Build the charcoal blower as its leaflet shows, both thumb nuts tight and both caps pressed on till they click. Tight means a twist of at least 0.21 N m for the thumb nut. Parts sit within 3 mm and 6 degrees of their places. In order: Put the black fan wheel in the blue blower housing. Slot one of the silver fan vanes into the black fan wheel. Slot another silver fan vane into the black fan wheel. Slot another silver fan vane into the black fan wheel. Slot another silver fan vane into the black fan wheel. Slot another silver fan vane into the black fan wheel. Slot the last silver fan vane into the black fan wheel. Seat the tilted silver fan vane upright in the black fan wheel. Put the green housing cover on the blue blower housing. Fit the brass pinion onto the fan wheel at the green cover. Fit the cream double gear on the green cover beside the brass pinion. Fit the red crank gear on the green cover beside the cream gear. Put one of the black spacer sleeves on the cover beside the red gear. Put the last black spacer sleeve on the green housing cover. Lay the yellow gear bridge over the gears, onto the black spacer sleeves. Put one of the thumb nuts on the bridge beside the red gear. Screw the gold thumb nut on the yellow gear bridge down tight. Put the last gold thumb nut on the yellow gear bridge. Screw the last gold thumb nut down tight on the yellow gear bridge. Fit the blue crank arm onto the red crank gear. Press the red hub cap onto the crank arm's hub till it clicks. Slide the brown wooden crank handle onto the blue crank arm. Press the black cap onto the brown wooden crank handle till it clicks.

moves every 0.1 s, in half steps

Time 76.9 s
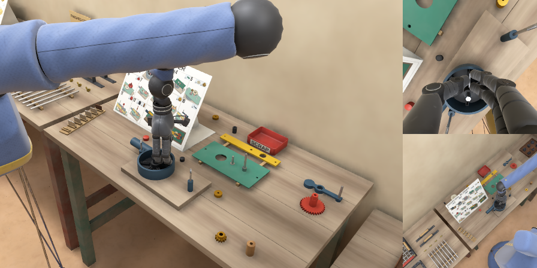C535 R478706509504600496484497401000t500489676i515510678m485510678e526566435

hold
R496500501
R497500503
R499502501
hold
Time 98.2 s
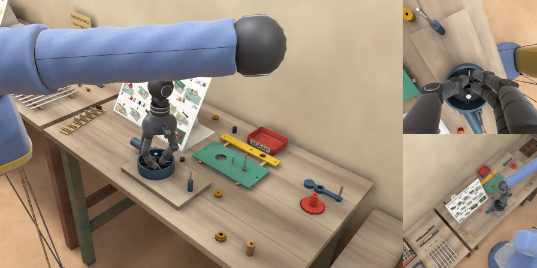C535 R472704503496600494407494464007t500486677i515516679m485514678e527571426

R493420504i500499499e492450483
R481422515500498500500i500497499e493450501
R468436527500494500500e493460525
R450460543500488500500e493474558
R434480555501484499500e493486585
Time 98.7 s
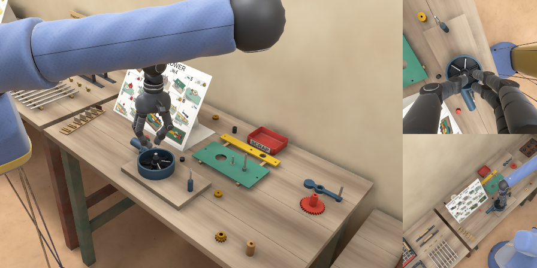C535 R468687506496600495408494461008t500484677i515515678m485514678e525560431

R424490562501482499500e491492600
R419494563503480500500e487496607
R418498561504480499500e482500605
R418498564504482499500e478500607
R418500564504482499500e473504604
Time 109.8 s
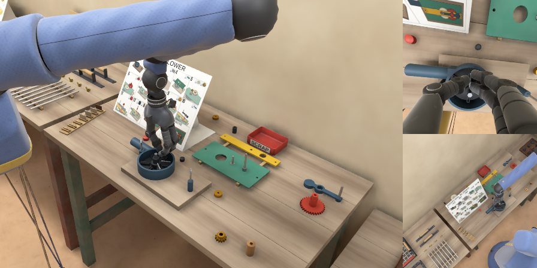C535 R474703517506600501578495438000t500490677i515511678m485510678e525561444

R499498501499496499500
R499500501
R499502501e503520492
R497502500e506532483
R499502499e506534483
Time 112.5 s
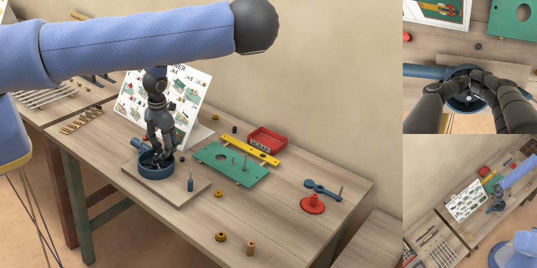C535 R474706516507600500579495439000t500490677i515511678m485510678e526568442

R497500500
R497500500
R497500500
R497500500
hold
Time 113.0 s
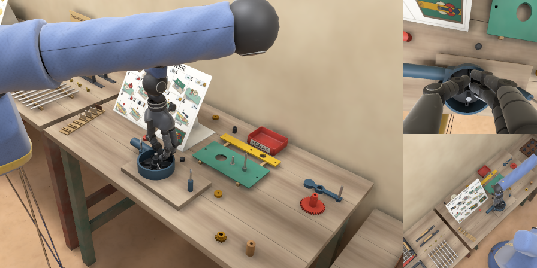C535 R474707516507600500579495439000t500490677i515511678m485510678e526568443

hold
hold
R497498500
R496500501
hold
R499500501
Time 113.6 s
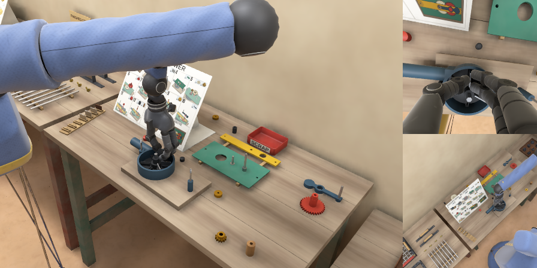C535 R474707516507600500579495439000t500490677i515511678m485510678e526569443

hold
Ri500495499m500493497
hold
hold
Rt500504498i500498499m500496499
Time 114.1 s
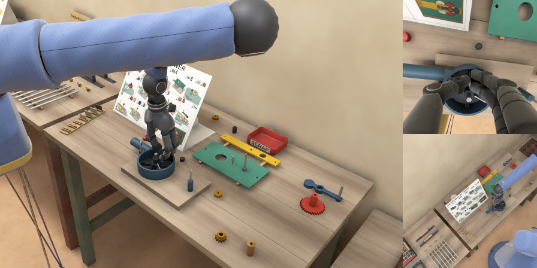C535 R474707516507600500579495439000t500489677i515511678m485510678e526569443

Rt500501500i500500499m500500501
Rt500499500i500502500m500502500
Rt500497500i500503500m500503500
R497498500i500503500m500502499
hold
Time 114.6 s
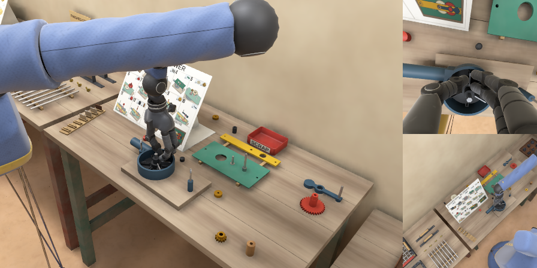C535 R474707516507600500579495439003t500486677i515512677m485512678e526569443

Rm500502500
Ri500503501m500501500
Ri500504501
Rm500501500
hold
hold
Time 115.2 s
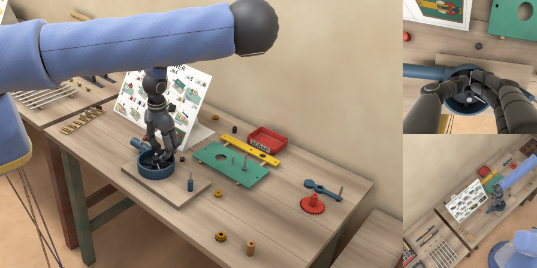C535 R474707516507600500579495439005t500486677i515513677m485513678e526569443

R499480501i500505501m500502500
R499458501t500499500
R496432501t500498500i500502501
R491418502i500498500m500500501e492446483
R480422508499504501500i500497500e489446497
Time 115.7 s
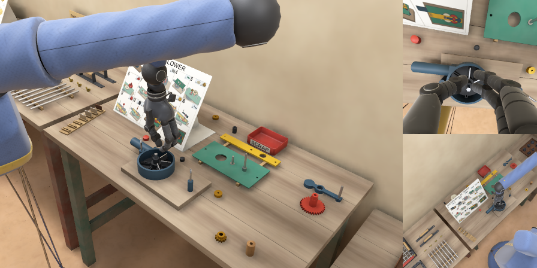C535 R474695516507600500579495439009t500484677i515517678m485515678e525561440

R468434516499510501500m500499500
R452458525499520501500
R442474531500530503500
R432490535500536503500
R428496536500538503500e488502573
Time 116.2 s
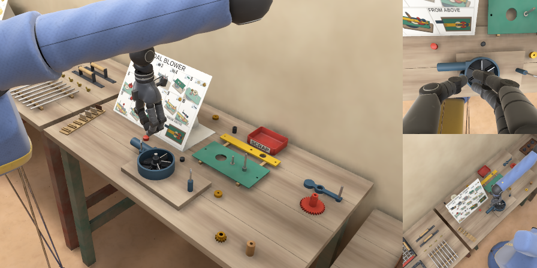C535 R462685523505600499565496424008t500484677i515515678m485514678e522554452

R426500538500536503500e485504576
R425500539503536503500e484506571
R425500539503536503500
R425498539503536503500
R422498539503536503500
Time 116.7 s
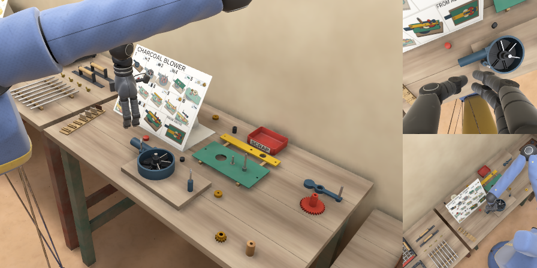C535 R443685533503600499537498407008t500484677i515515678m485514678e516555474

R423498538503536503500
R427500539501536504500e473510565
R429500543501534504500
R430502551501532501500
R427506559501532501500
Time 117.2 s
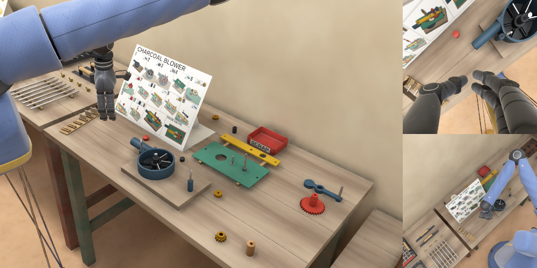C535 R424686545500600500506500400008t500484677i515515678m485514678e507557494

R429512568501530501500
R433516575500528500500e452522581
R434518576500528500500e447522581
R433518575501528499500
R434518576503528500500
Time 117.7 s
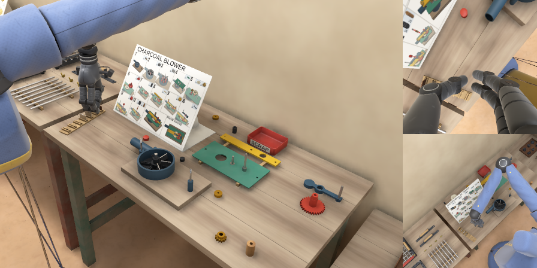C535 R406691564500600499479499402008t500484677i515514678m485514678e493563517

R433516578503528500500
R434516576503528500500
R436518572503528500500e435508562
R442526567500526500500e438506557
R451534556501522499500
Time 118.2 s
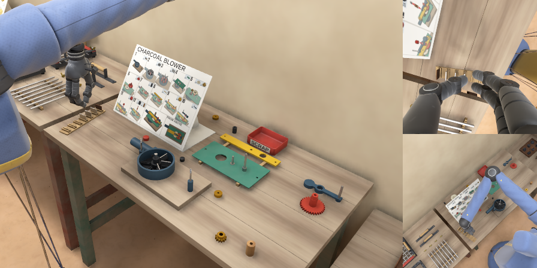C535 R390696583500600499455499411008t500484677i515514678m485514678e476568535

R470548535503512500500
R485558516503504500500
R497552506
R497538500
R500520497
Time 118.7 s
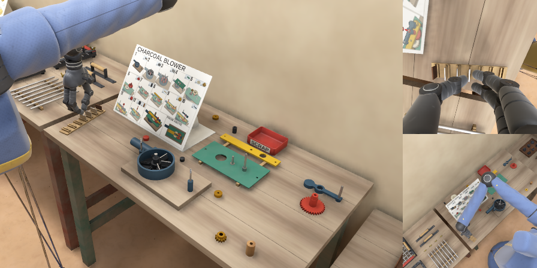C535 R386709589500600500450500414008t500484677i515514678m485514678e471578540

hold
hold
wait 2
R497498500
hold
R497502500
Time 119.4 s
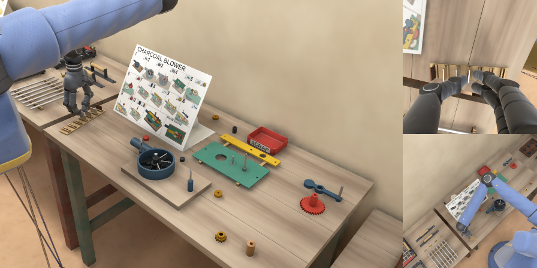C535 R386710588500600500450500414008t500484677i515514678m485514678e471579540

R497504500
R497506500
R499506501
R497508500
R499508499
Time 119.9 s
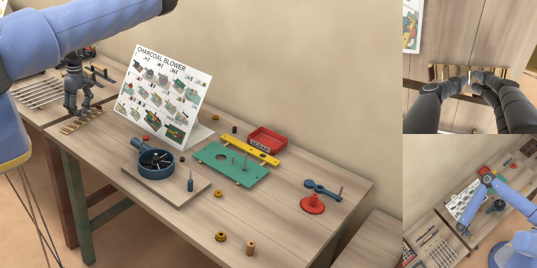C535 R386712589500600500450500414008t500484677i515514678m485514678e470581541

R499506499
R499506499
R497506500
R497506500
R499504499
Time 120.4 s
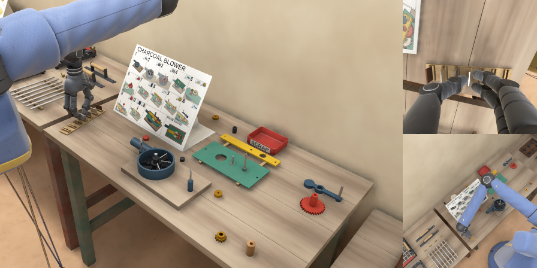C535 R386714589500600500450500414008t500484677i515514678m485514678e470582541

hold
hold
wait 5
Rt500506500i500495500m500495500
hold
Rt500506500i500495500m500495500
